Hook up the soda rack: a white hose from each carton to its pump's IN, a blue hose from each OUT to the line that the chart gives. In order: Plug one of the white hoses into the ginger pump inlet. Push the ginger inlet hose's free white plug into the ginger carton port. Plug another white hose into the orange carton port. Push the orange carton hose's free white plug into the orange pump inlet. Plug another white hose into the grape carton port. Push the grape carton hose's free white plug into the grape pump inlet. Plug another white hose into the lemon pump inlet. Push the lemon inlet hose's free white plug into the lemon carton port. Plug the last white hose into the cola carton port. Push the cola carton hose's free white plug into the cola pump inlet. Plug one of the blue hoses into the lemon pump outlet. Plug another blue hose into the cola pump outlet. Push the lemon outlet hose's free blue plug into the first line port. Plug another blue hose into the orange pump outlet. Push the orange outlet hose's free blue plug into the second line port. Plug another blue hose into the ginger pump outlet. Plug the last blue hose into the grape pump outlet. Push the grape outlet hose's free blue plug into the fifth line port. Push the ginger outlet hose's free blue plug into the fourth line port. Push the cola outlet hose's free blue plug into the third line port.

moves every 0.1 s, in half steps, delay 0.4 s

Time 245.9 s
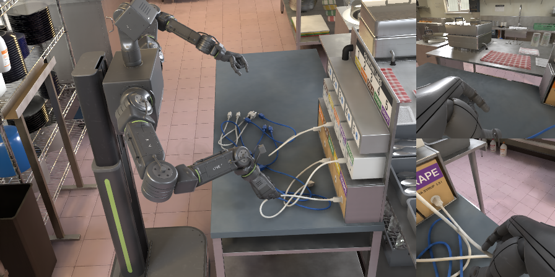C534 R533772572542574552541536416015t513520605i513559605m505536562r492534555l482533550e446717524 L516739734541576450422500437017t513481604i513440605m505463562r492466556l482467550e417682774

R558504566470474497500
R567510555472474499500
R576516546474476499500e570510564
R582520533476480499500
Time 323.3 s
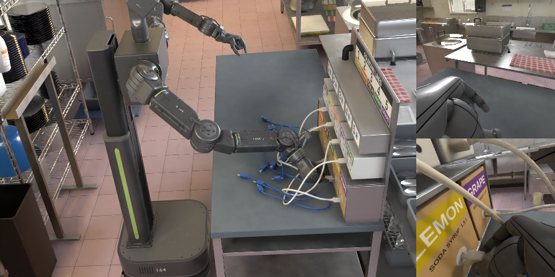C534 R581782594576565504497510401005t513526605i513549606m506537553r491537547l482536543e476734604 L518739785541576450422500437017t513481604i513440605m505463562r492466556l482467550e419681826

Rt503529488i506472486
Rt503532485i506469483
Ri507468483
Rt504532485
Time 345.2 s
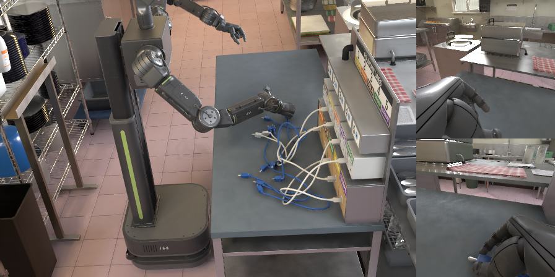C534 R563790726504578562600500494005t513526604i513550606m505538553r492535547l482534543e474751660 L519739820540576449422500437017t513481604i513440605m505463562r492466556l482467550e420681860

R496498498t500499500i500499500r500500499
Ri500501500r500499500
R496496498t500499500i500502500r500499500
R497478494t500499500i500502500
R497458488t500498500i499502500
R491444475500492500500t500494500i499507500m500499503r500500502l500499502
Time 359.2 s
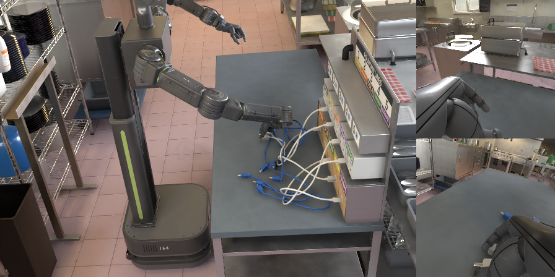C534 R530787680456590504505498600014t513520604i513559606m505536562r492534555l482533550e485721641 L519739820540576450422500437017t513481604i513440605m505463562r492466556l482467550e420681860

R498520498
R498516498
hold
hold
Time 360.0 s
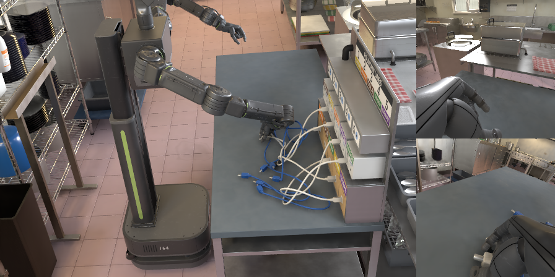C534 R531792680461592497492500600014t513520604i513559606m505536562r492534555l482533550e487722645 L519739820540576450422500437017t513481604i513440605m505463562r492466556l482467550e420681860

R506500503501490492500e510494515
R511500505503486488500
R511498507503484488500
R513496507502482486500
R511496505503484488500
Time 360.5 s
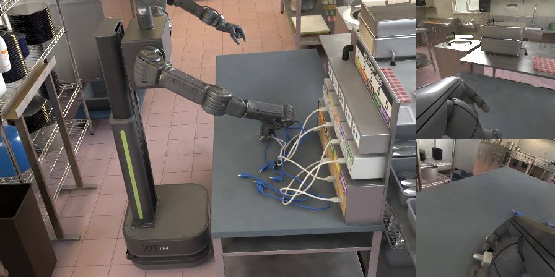C534 R531792680462592497491500600014t513520604i513559606m505536562r492534555l482533550e487722645 L519739820540576450422500437017t513481604i513440605m505463562r492466556l482467550e420681860

R510496503501486488500
R508498501501488492500
R506498501501492494500
R502498502502494496500
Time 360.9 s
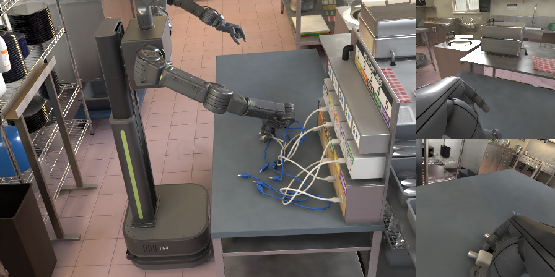C534 R533792682468595495483499599014t513520604i513559606m505536562r492534555l482533550e488721647 L519739820540576449422500437017t513481604i513440605m505463562r492466556l482467550e420681860

hold
hold
hold
Rt500502500i500497500
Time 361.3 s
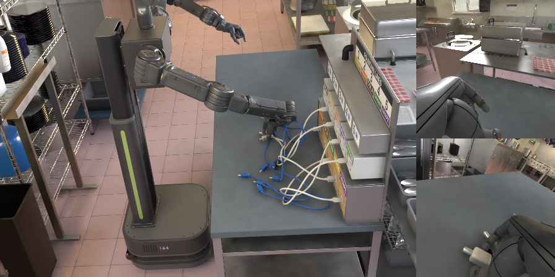C534 R536792682473596494476500597014t513520604i513559606m505536562r492534555l482533550e489721649 L519739820540576450422500437017t513481604i513440605m505463562r492466556l482467550e420681860

Rt500504500i500494500
Rt500504500
Rt500504500i500494500
Rt500504500i501494500
Rt500504500
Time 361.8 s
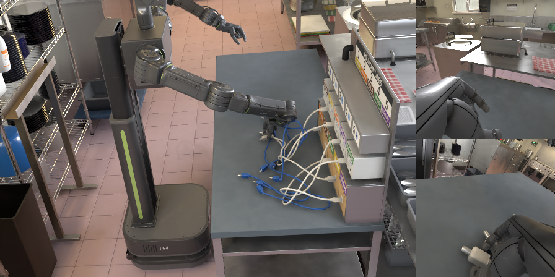C534 R536792682474596494475499597014t513521604i513558606m505536562r492534555l482533550e489721649 L519739820540576450422500437017t513481604i513440605m505463562r492466556l482467550e420681860

Rt500503499i500495498
R498500498t501507498i501491497m500500498r500500498l500500498
Ri501492497m500500497
Rt500509498i501492498r500500498l501500498
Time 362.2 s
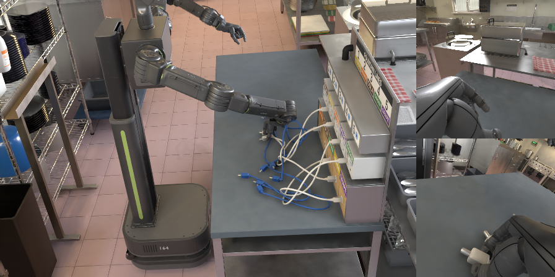C534 R536792682474596494475499597007t513525605i513552606m505536562r492534555l482533550e489721649 L519739820540576450422500437017t513481604i513440605m505463562r492466556l482467550e420681860

Rm500500497r500500498l501500498
Rr500500498
hold
Rt501508498m500500497r500500498l500500498
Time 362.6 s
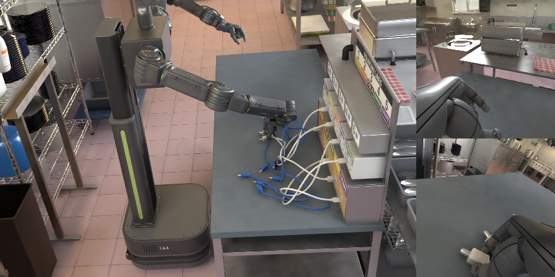C534 R536792682474596494475499597006t513525604i513551606m505536561r492534554l482533548e489721649 L519739820540576450422500437017t513481604i513440605m505463562r492466556l482467550e420681860

hold
R498500498500502500500
R494500499500506500500m500501498r500501498l500501499
R490498497500514500500e493490479
R485498496500526502500
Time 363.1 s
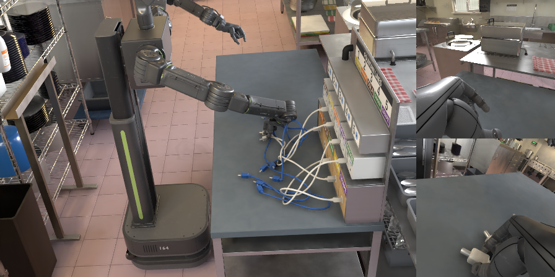C534 R536792682474596494475499597005t513525605i513551606m505536557r492534551l483533546e489721649 L519739820540576450422500437017t513481604i513440605m505463562r492466556l482467550e420681860

R481496494500534502500
R477498493500540504500
R475498493500542504500
R477500493500544504500
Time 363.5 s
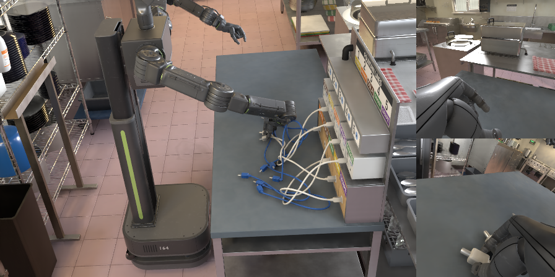C534 R535792682474596494477500597006t513525605i513551606m505537555r492535549l482534544e489720648 L519739820540576449422500437017t513481604i513440605m505463562r492466556l482467550e420681860

R479500492501544506500
R479500492503542508500
R481500494503542512500
R481500494506540513500e476496469
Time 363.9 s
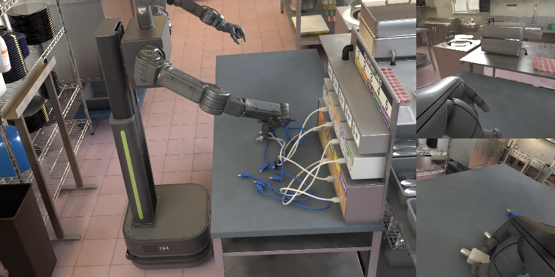C534 R532792681472596499497500600006t513525605i513551606m505538554r492535549l482534544e484718639 L519739820540576449422500437017t513481604i513440605m505463562r492466556l482467550e420681860

R483500496506540515500
R483502494508540517500
R483502496508538517500
R483502496510536519500
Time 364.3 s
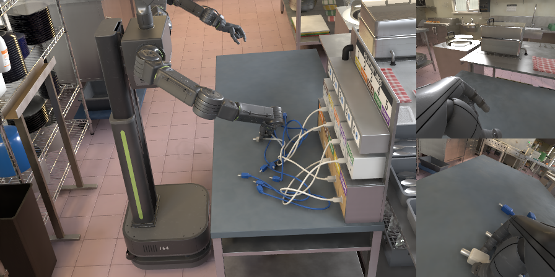C534 R529792681469595507520500598006t513525605i513551606m505538554r492535549l482534544e479718631 L519739820540576449422500437017t513481604i513440605m505463562r492466556l482467550e420681860

R486502498513534521500
R490502497515532522500
R492504497517530524500
R494504497521528526500
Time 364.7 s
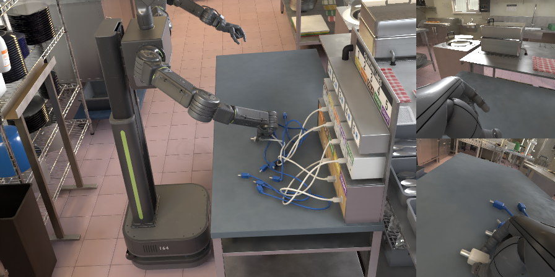C534 R527792681463591518541499591006t513525605i513551606m505538554r492535549l482534544e475717627 L519739820540576450422500437017t513481604i513440605m505463562r492466556l482467550e420681860

R494504497521526528500i502490497r500501499l500501499e482536502
R494504497521524526500
R494504497519522522500e480540502
R494502497516518518500
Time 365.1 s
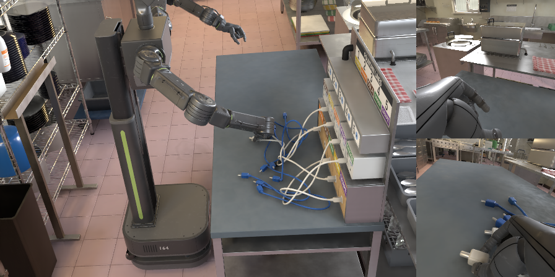C534 R525792681456584533559499581006t513525605i513551606m505538554r492535549l482534544e472720625 L519739820540576450422500437017t513481604i513440605m505463562r492466556l482467550e420681860

R496500496512514513500
R496500498
hold
R498500500502502502500
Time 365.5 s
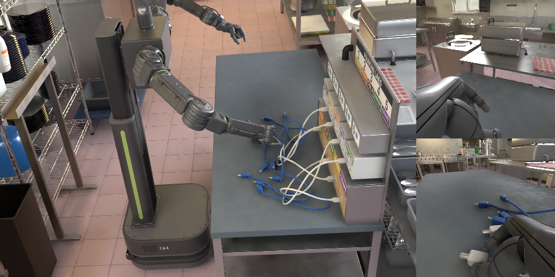C534 R524792681451574546568499573005t513526604i514549606m505538554r492536548l482535543e470724625 L519739820540576450422500437017t513481604i513440605m505463562r492466556l482467550e420681860

hold
hold
hold
Re496510502
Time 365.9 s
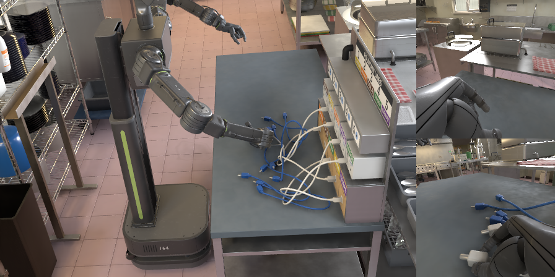C534 R524792681450569553572500569005t513526604i514549606m505538554r492536548l482535543e468727625 L519739820540576450422500437017t513481604i513440605m505463562r492466556l482467550e420681860

R498502500
hold
R498504498e495514505
R498502498
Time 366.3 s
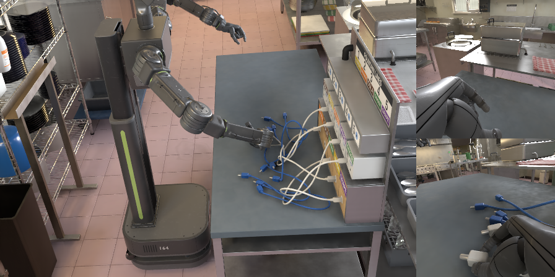C534 R524792681450568553573500569005t513526604i514549606m505538554r492536548l482535543e468727625 L519739820540576450422500437017t513481604i513440605m505463562r492466556l482467550e420681860

hold
hold
hold
hold
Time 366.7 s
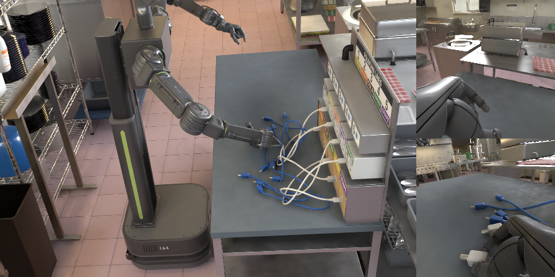C534 R524793681450568553573500569005t513526604i514549606m505538554r492536548l482535543e467728625 L519739820540576450422500437017t513481604i513440605m505463562r492466556l482467550e420681860

Rt501515495i502485494m500500501r500500501l500499501
Rt502524491i504477489
Rt503528488i505473486m500500499r499500500
Rl500501499
Rr500501499
Rr500501499
Rt503528487i506473485m500500499
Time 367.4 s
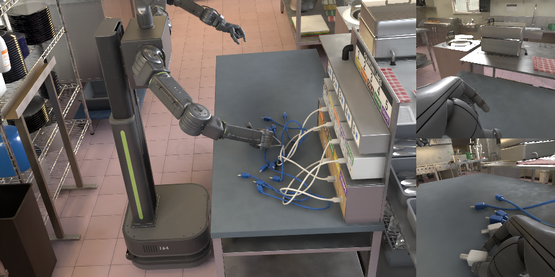C534 R524793681450568553573500569003t514527604i513548605m505537555r492536549l482534544e467729625 L519739820540576450422500437017t513481604i513440605m505463562r492466556l482467550e420681860

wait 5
Rt502523491i505477489r500500499
Rt501519493i503481492
R498500498t501516495i503484494
R498498498t501514496i502485495
Rt500513496i500486495
Rt500512496i500487495
Rt500512497
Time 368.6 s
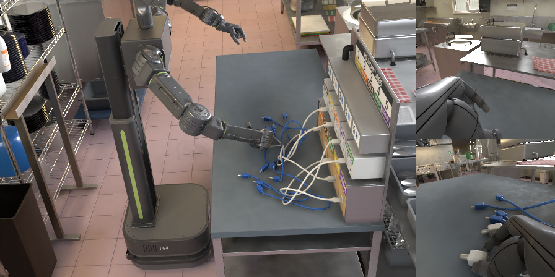C534 R524793681450568553573500569003t513527604i515549606m505538553r491536547l482535543e467729625 L519739820540576450422500437017t513481604i513440605m505463562r492466556l482467550e420681860

Rt500511497i501488496
Ri502489496
Rt501511497
Rt501513496i502487495m500500501r500500501
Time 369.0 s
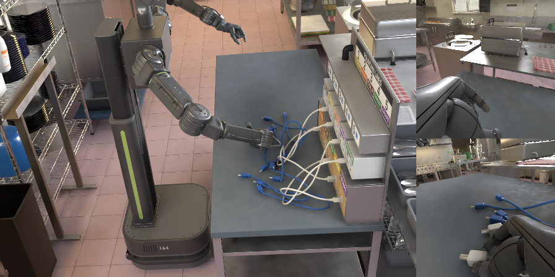C534 R523792681450568553573500569004t513527605i514549606m505537553r491536547l482535543e467729625 L519739820540576450422500437017t513481604i513440605m505463562r492466556l482467550e420681860

Rt502519493i504481492
Rt502523491i504477490
hold
Rm500500499r500500499
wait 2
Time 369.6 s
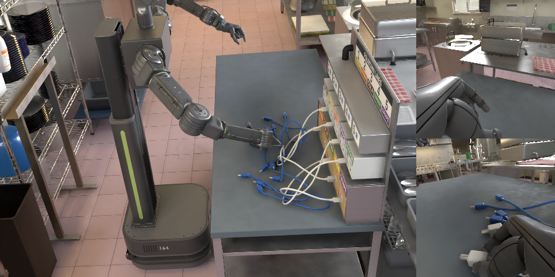C534 R523792681450568553573500569003t513527605i513548606m505537553r492536548l482535543e467729625 L519739820540576450422500437017t513481604i513440605m505463562r492466556l482467550e420681860

R502500496t503528488i505472485
R507500491t503529487i505471484
R509500487
R511500487
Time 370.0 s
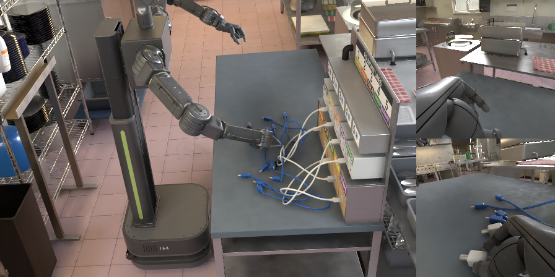C534 R523792681450568553573500569003t513527605i514548606m505537553r492536547l482535543e466729625 L519739820540576450422500437017t513481604i513440605m505463562r492466556l482467550e420681860

R507500489t502523491i504478490m500500502r500500501l500500501
Rt501510497i501493496m500499504r500499503l501498504
Rt500500499i500503499m500499508r500497506
Rt500499500i500504500m500500505r500498506l501498506
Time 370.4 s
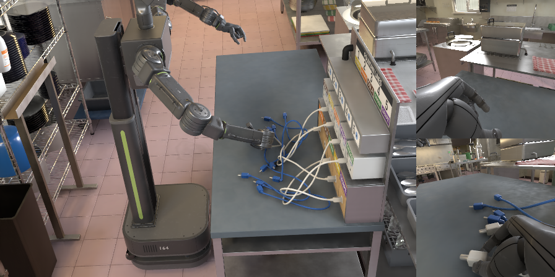C534 R524792679450568553573500569003t513527605i514548606m505537552r492536547l482535543e467729626 L519739820540576450422500437017t513481604i513440605m505463562r492466556l482467550e420681860

Ri500503500m500500502l500499505
Rt500505499i500496499m500500503r500500503
Rt501516495i502484494m500500501r500501500l500501500
Rt502525490i504475489m500500498r500500498l500500498
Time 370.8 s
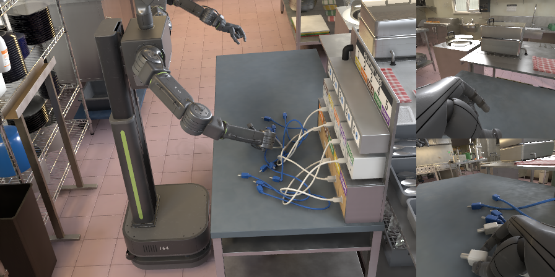C534 R525792678450568553573500569005t513526604i513551605m505536559r492534552l482533546e468729626 L519739820540576450422500437017t513481604i513440605m505463562r492466556l482467550e420681860

Rt503528488i505473487
Ri505474487m500500497r500500498l500500498
Rt503528487m500500497r500500498l500500498
Rr500500498
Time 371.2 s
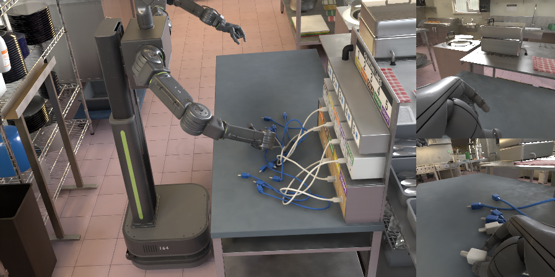C534 R525792678450568553573500569004t513527604i513551605m505536561r492534554l483533549e468729626 L519739820540576450422500437017t513481604i513440605m505463562r492466556l482467550e420681860

Ri505474487m500500497r500500498l500500498
hold
Rm500500498r500500498l500501498
hold
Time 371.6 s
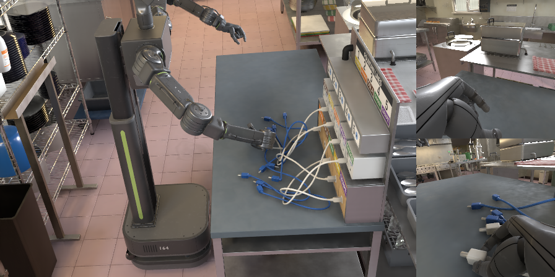C534 R525792678450568553573500569003t513528604i513550605m506537556r492534552l483533547e468729626 L519739820540576450422500437017t513481604i513440605m505463562r492466556l482467550e420681860

hold
Rt503528487m500501499r500501498l500501499
hold
hold
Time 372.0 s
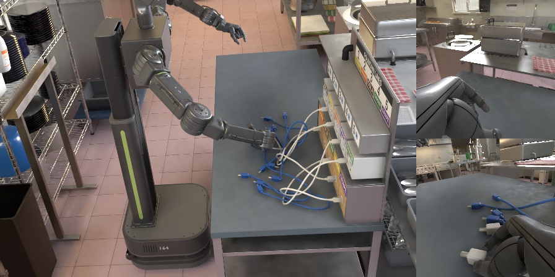C534 R525793678450568553573500569003t513528604i513550605m506537554r492534549l482534545e468729626 L519739820540576450422500437017t513481604i513440605m505463562r492466556l482467550e420681860

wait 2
R500480500r499501499l500500499
R500462500
R500446498500508500500
R498444496498516502500
R498450496498524504500
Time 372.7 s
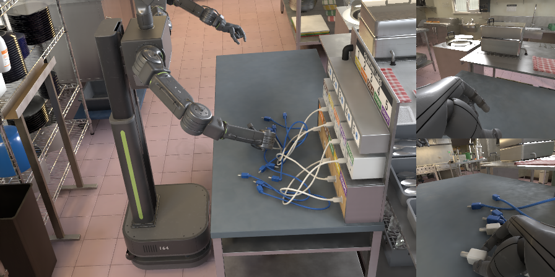C534 R525793678450568553573500569003t513528604i513550605m506538553r492535548l482535543e468729626 L519739820540576450422500437017t513481604i513440605m505463562r492466556l482467550e420681860

R500460498499532506500
R502470498499536506500
R502478500497540508500
R502482500497542508500
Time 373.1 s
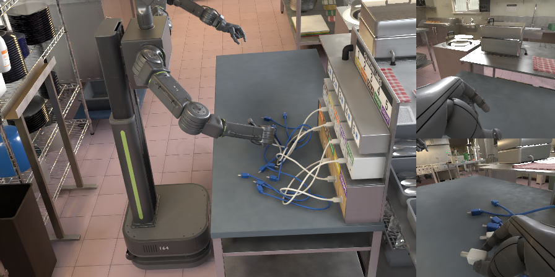C534 R526786678452568555575500566003t512528604i513550605m506538553r491535547l482535543e465726623 L519739820540576449422500437017t513481604i513440605m505463562r492466556l482467550e420681860

R502484500497544508500
R502484500497544506500e477468477
R502484502497542506500
R500484502497542506500
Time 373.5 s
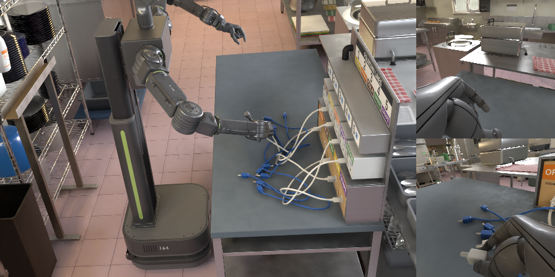C534 R526781678460568562586504551003t512528604i513550605m506538553r491535547l482535543e460722617 L519739820540576450422500437017t513481604i513440605m505463562r492466556l482467550e420681860

R500484502497542506500
R500486502497544506500
R502486502497542506500
R502486500499540506500
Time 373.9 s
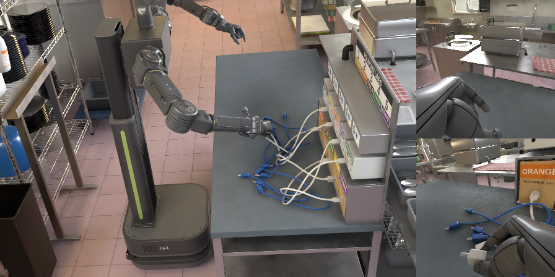C534 R527778679472568568595509530003t511528604i513551605m506538553r491535547l482535543e456717613 L519739819540576450422500437017t513481604i513440605m505463562r492466556l482467550e420681860

R500486500499536506500
R500486500501534506500
R502486500501536506500
R509488495501540506500
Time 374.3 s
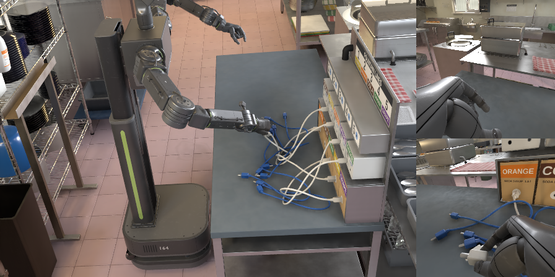C534 R528777679486569571599513506003t511529604i513551605m506538553r491535547l482535543e455710611 L519739819540576450422500437017t513481604i513440605m505463562r492466556l482467550e420681860

R517490488501544506500
R522492483503546506500
R526494483505546505500
R526494485505546505500
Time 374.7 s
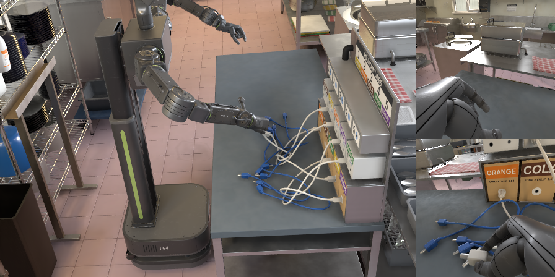C534 R529775679498569573598517487003t510529604i513551605m506538553r491535547l482535543e455705610 L519739820540576450422500437017t513481604i513440605m505463562r492466556l482467550e420681860

R528494485504544504500
R528494483505544505500e513514509
R528496483505544505500
R528496485505544505500
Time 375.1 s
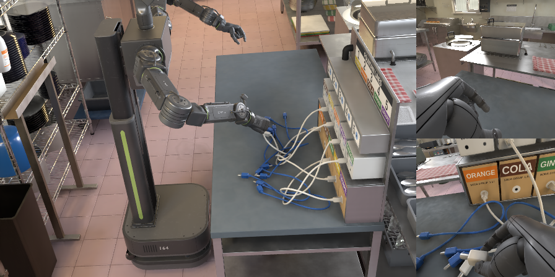C534 R532774678512568572591521465003t510529604i513551605m506538553r491535547l482535543e452711610 L519739820540576450422500437017t513481604i513440605m505463562r492466556l482467550e420681860

R526496485505544505500t507528487r500501500
R524496485505544505500
R524496485505544505500
R524498483505542505500
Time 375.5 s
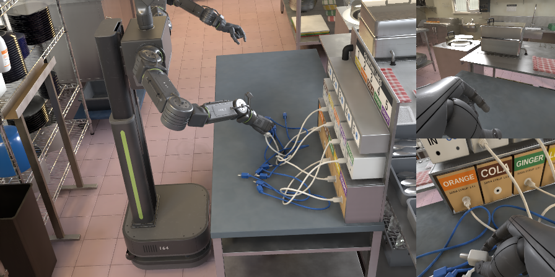C534 R538773675527567569580525445003t510529604i513551605m506538553r491535547l482535543e453713611 L519739820540576450422500437017t513481604i513440605m505463562r492466556l482467550e420682860

R526498485505542505500
R528500483505542505500e533510522
R536500482502544504500
R542502479500544502500
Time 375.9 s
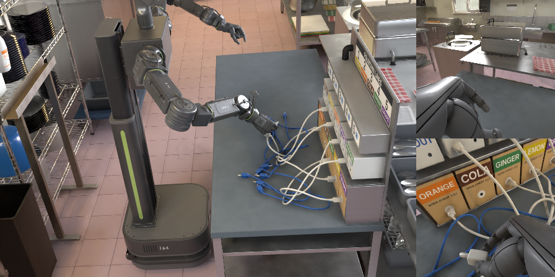C534 R542773672541566563563529428003t511529604i513550605m506538553r491536547l482535542e457716613 L519739820540576450422500437017t513481604i513440605m505463562r492466556l482467550e420682860

R550506480496544500500
R554508480494544501500
R560512479492544499500
R563512474492542497500e557518556
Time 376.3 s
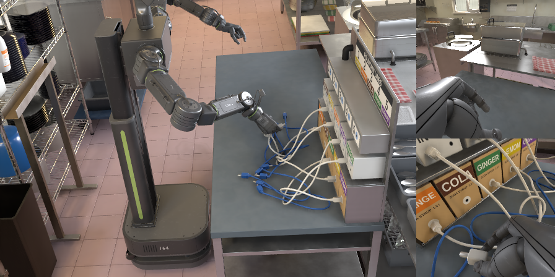C534 R548773670552566554544533417003t512528604i513550605m506538553r491536547l482535542e461718616 L519739820540576450422500437017t513481604i513440605m505463562r492466556l482467550e420681860

R567512470490540497500
R570514464487536495500
R573522455485530494500
R568528448483522492500
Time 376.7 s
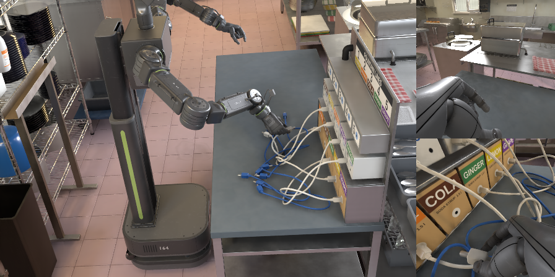C534 R557774666563568538523531408003t512528604i513550605m506538553r491536547l482535542e469721623 L519739820540576450422500437017t513481604i513440605m505463562r492466556l482467550e420681860

R560532445481514492500
R548532450481508494500
R540528463485504496500
R529520476
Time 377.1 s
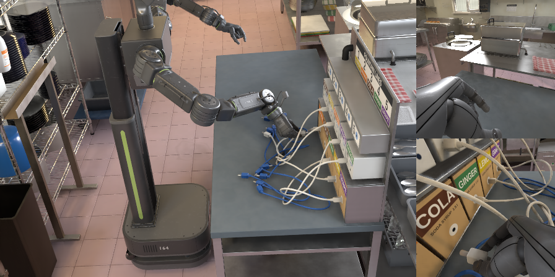C534 R569777660570568521504525403003t513528604i513550605m506538553r491536547l482535542e477724632 L519739820540576450422500437017t513481604i513440605m505463562r492466556l482467550e420681860

R517512488
R507506493498500498500
hold
hold
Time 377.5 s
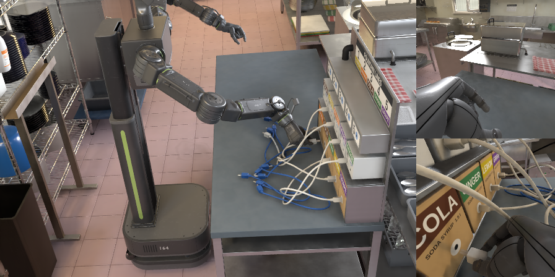C534 R578782652573567510498516401003t514528604i513550605m506538553r491536547l482535542e482727640 L519739820540576450422500437017t513481604i513440605m505463562r492466556l482467550e420681860

hold
hold
hold
R498498498
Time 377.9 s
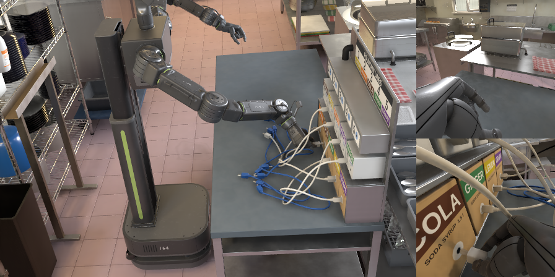C534 R580783651574567508498514401003t514528604i513550605m506538553r491536547l482535542e483728642 L519739820540576450422500437017t513481604i513440605m505463562r492466556l482467550e420681860

R498498498500498502500
R500496496501496508500e506486499
R500494496500494514500
R502492496500492520500
R502490498500492518500
hold
